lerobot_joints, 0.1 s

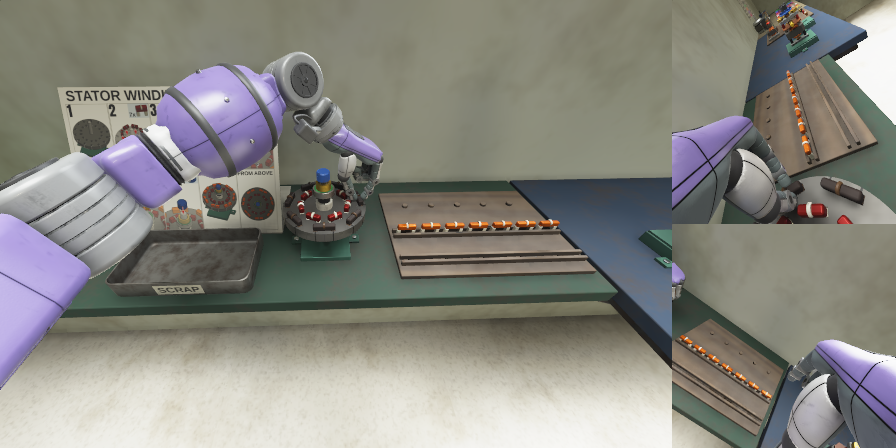R joints 28 91 57 106 95 -103 18, 391 -431 315, 0 0 -100, 100 0 0, 72, tips 15 -12 123, 15 106 124, 6 43 74, -10 40 66. L joints 117 12 -69 64 93 -72 -30, 613 -66 100, 0 0 -100, -22 98 0, 0, tips 14 -38 124, 16 -58 125, 6 -44 69, -10 -41 61. Torso joints 305. Base. Head -3 41. Camera 203 -4 384, 75 -3 -66, -4 -100 0
{"right_j1.pos": 27.8, "right_j2.pos": 91.4, "right_j3.pos": 57.2, "right_j4.pos": 106.2, "right_j5.pos": 94.8, "right_j6.pos": -102.8, "right_j7.pos": 17.8, "right_grip.pos": 75, "right_thumb_x.pos": 15.1, "right_thumb_y.pos": -12.3, "right_thumb_z.pos": 123.0, "right_index_x.pos": 15.4, "right_index_y.pos": 105.5, "right_index_z.pos": 123.8, "right_middle_x.pos": 6.0, "right_middle_y.pos": 43.4, "right_middle_z.pos": 74.0, "right_ring_x.pos": -10.1, "right_ring_y.pos": 39.9, "right_ring_z.pos": 66.2, "left_j1.pos": 117.0, "left_j2.pos": 12.1, "left_j3.pos": -68.9, "left_j4.pos": 63.7, "left_j5.pos": 92.5, "left_j6.pos": -71.5, "left_j7.pos": -29.9, "left_grip.pos": 0, "left_thumb_x.pos": 14.4, "left_thumb_y.pos": -37.6, "left_thumb_z.pos": 123.8, "left_index_x.pos": 15.8, "left_index_y.pos": -58.0, "left_index_z.pos": 125.2, "left_middle_x.pos": 6.4, "left_middle_y.pos": -44.2, "left_middle_z.pos": 69.5, "left_ring_x.pos": -10.0, "left_ring_y.pos": -40.5, "left_ring_z.pos": 61.3, "t1.pos": 305.0, "forward.pos": 0.0, "left.pos": 0.0, "turn_left.pos": 0.0, "pan.pos": -2.5, "tilt.pos": 41.0}

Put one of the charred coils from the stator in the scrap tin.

{"right_j1.pos": 27.9, "right_j2.pos": 91.4, "right_j3.pos": 57.3, "right_j4.pos": 106.3, "right_j5.pos": 94.9, "right_j6.pos": -103.0, "right_j7.pos": 17.9, "right_grip.pos": 75, "right_thumb_x.pos": 14.9, "right_thumb_y.pos": -11.9, "right_thumb_z.pos": 123.1, "right_index_x.pos": 15.6, "right_index_y.pos": 105.6, "right_index_z.pos": 124.2, "right_middle_x.pos": 6.0, "right_middle_y.pos": 43.4, "right_middle_z.pos": 73.9, "right_ring_x.pos": -10.1, "right_ring_y.pos": 39.9, "right_ring_z.pos": 66.1, "left_j1.pos": 117.8, "left_j2.pos": 12.3, "left_j3.pos": -68.4, "left_j4.pos": 64.1, "left_j5.pos": 92.8, "left_j6.pos": -72.4, "left_j7.pos": -29.4, "left_grip.pos": 0, "left_thumb_x.pos": 19.0, "left_thumb_y.pos": -66.5, "left_thumb_z.pos": 110.2, "left_index_x.pos": 22.6, "left_index_y.pos": -27.3, "left_index_z.pos": 109.0, "left_middle_x.pos": 6.3, "left_middle_y.pos": -44.2, "left_middle_z.pos": 67.5, "left_ring_x.pos": -10.0, "left_ring_y.pos": -40.5, "left_ring_z.pos": 59.4, "t1.pos": 305.1, "forward.pos": 0.1, "left.pos": 0.1, "turn_left.pos": 0.0, "pan.pos": -2.6, "tilt.pos": 41.0}
